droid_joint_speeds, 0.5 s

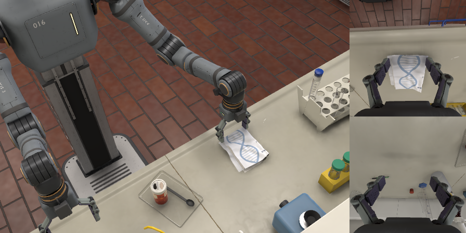R joints 44 0 82 0 -111 0, 642 -217 1067, 27 0 -96, 0 100 0, 106. L joints 25 24 82 23 -105 -4, 543 368 922, 6 0 -100, 2 100 0, 88. Torso joints 789. Camera 1173 -160 2029, -56 28 -78, 53 84 -8

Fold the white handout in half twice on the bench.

[0.00, 0.00, 0.00, 0.00, 0.00, 0.00, 0.00, -0.02, -0.02, -0.06, -0.02, 0.08, -0.02, 0.17, 0.000]
